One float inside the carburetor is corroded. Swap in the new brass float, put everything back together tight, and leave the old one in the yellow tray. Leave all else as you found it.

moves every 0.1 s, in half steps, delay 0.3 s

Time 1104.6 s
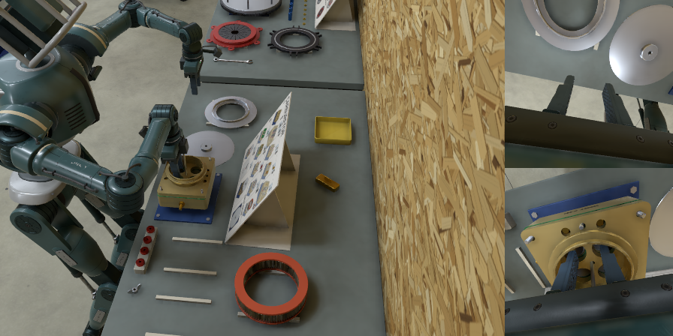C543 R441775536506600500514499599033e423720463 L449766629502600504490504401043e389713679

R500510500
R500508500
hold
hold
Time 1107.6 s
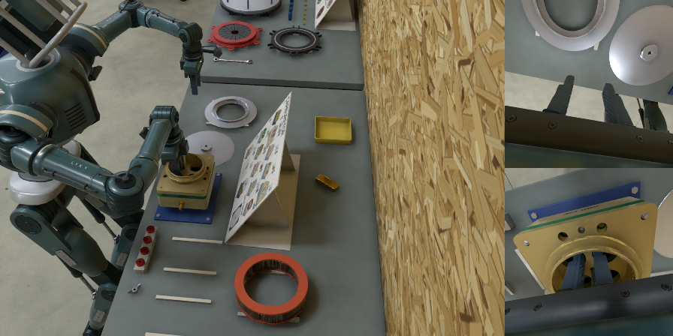C543 R441776536506600501514499599014e422720463 L449766629502600504490504401043e389713679

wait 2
R500492500
R500488500
R500484502
R500484500
R500484500
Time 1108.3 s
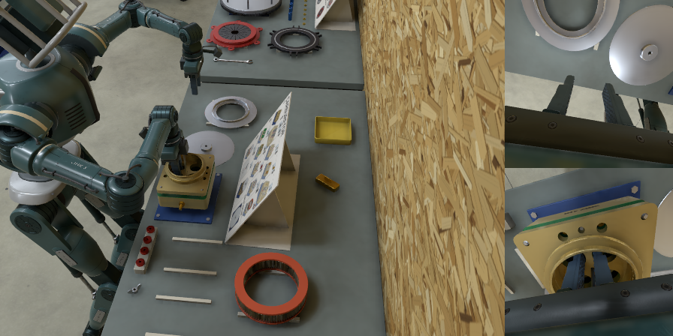C543 R441776536507600500514499599014e422720463 L449766629502600504490504401043e389713679

R500482500
R498482502
R498482502
R500480500
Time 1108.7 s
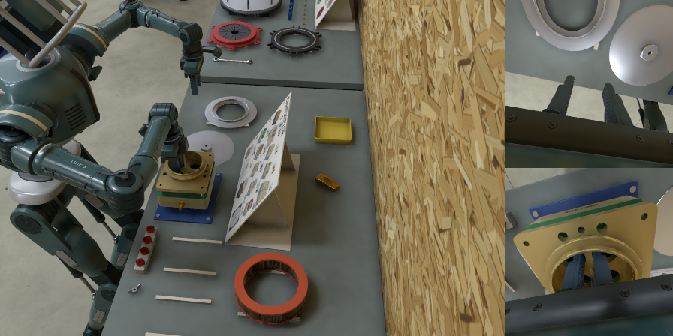C543 R441773536507600500514499599014e423719463 L449766629502600504490504401043e389713679

R500474500
R500472500
R500472500
R500470500
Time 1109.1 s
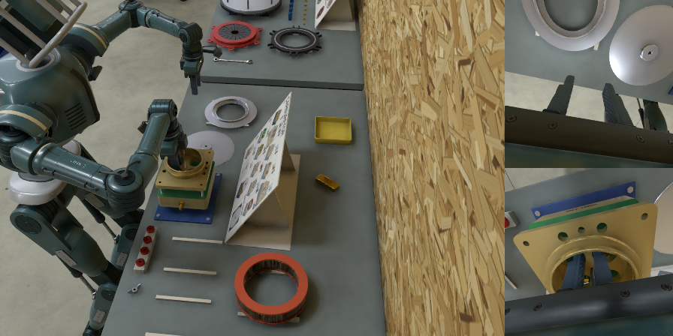C543 R441770536507600500514499599014e423717463 L449766629502600504490504401043e389713679

R500468500
R500468500
R500468500
R500468500
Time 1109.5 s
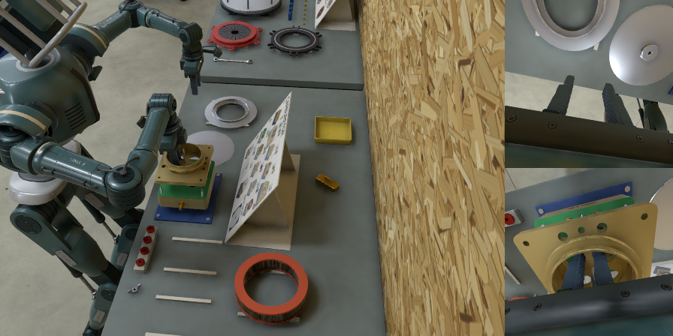C543 R441765536507600500514499599014e423715463 L449766629502600504490504401043e389713679

R500468500
R500470500
R500472500
R500474500
